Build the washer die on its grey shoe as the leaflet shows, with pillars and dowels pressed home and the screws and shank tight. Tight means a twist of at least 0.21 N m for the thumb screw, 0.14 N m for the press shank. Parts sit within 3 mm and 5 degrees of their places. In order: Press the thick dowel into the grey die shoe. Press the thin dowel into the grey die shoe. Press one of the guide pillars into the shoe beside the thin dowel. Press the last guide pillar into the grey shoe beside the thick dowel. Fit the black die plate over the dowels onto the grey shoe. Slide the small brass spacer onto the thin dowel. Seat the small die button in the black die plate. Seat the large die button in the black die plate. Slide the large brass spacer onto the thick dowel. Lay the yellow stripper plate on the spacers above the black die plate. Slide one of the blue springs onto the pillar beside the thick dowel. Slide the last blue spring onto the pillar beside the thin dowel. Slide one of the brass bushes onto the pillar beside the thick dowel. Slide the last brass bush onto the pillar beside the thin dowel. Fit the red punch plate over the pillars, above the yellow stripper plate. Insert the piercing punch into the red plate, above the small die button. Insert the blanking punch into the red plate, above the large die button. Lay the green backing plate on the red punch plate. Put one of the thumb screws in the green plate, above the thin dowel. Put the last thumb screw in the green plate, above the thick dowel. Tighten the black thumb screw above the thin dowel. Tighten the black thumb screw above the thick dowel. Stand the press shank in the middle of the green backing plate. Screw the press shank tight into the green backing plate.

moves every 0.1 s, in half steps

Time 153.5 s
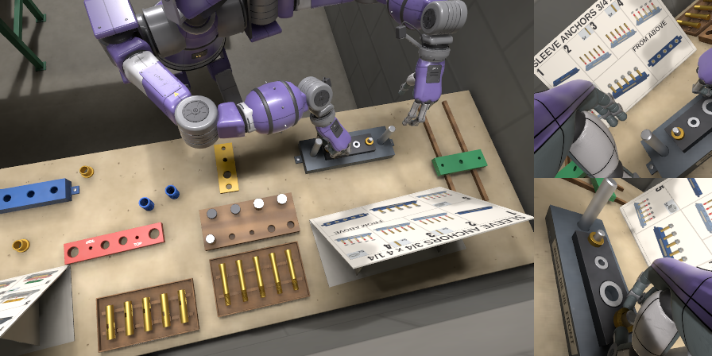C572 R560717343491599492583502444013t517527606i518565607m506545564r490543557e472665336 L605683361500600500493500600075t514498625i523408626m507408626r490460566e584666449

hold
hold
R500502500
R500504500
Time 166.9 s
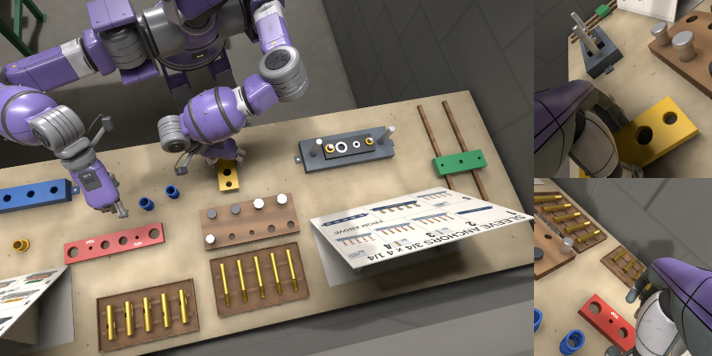C572 R423691298500600500541500409039t515509616i515584616m506543574r490540566e351668355 L483721333500600500401500483051t515486624i523420625m506420625r490460559e520649359

hold
Lr500499499
hold
hold
L503488501500504500500i499510499r499499499e507502500
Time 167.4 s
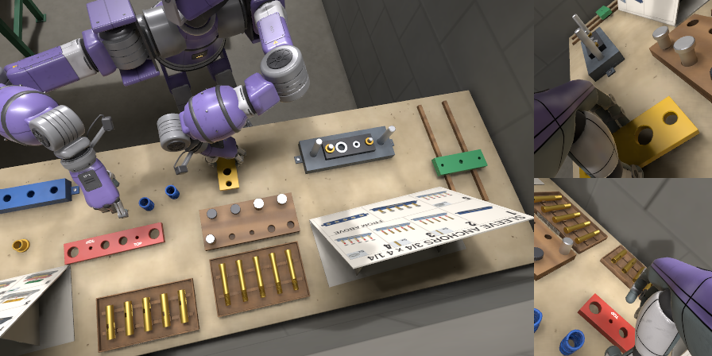C572 R423691298500600500541500409039t515509616i515584616m506543574r490540566e351668355 L483719333500600500401500483051t515486624i524420625m506420625r490458556e521649359

L507476503500510500500e514496503
L514462503500518500500e522484510
L519452505500524500500e528472516
L525446506500530500500e532456522
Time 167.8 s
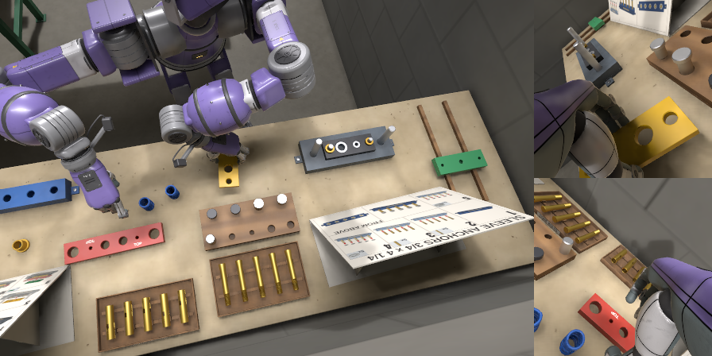C572 R423691298500600500541500409039t515509616i515584616m506543574r490540566e351668355 L485714333500600500400500492051t515486624i524420625m506420625r489457556e525647361

L530446507500534500500e533434534
L541452510500534500500e538430543
L550460512500534500500e550448544
L557466512500534500500e563468546
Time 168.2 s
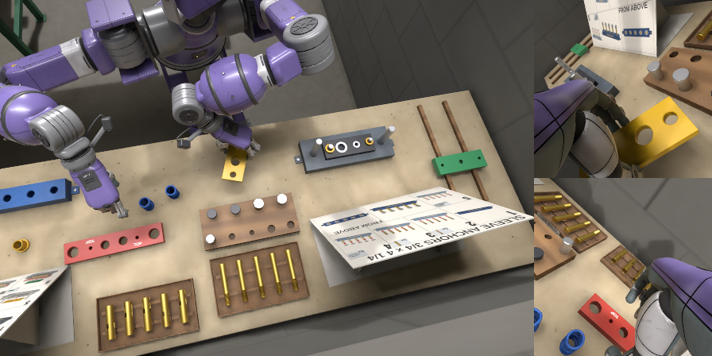C572 R423691298500600500541500409039t515509616i515584616m506543574r490540566e351667356 L492704335500600500401500515051t515486624i524420625m506420625r489457556e534635368

L558472511502534499500e569482547
L558472511502534499500e570488549
L560470510500534500500e573490554
L557472512500534500500e574502556
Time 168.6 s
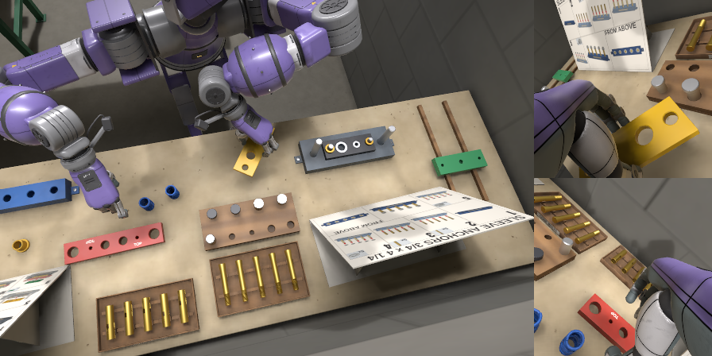C572 R423691298500600500541500409039t515509616i515584616m506543574r490540566e351667355 L506698337500600500409500542051t515486624i524420625m506420625r489457556e549632379

L558472514500534500500e574512560
L559470513500534500500e574512567
L562466513499534498500e570510577
L562470513499532498500e564514581
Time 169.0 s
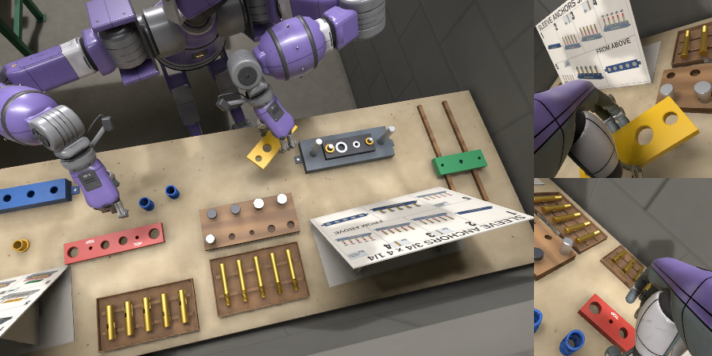C572 R423691298500600500541500409039t515509616i515584616m506543574r490540566e351667355 L518693340500600500422500563051t515486624i524420625m506420625r489457556e564634392

L567472513500532500500e564524585
L573478512500532500500e565540587
L577484511500532500500e562556586
L583490510500530500500e552564585
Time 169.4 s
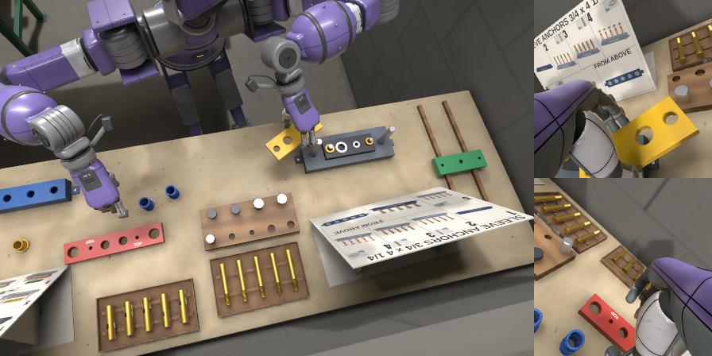C572 R423691298500600500541500409039t515509616i515584616m506543574r490540566e351667355 L533689342500600500439500579051t515486624i524420625m506420625r489457556e577643410

L588490509499528498500e543556589
L592492509499528498500e532548591
L592494512499528498500e521540588
L592496512499528498500e513538579
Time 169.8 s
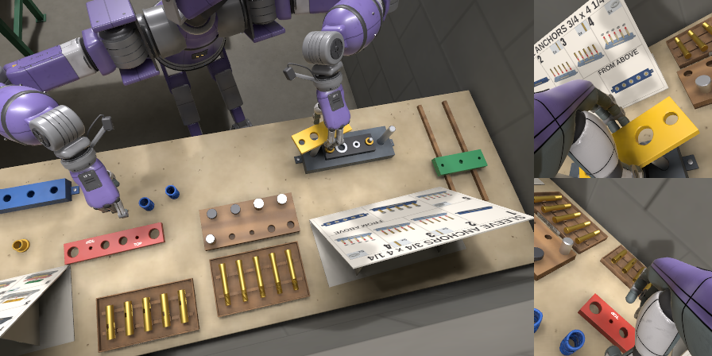C572 R423691298500600500541500409039t515509616i515584616m506543574r490540566e351667355 L552688344501600500456501590051t515486624i524420625m506420625r489457556e584653428

L592494512499528498500e508534570
L588496509499526498500e504528556
L583502510499524498500e501524544
L564512508499518498500e499518533
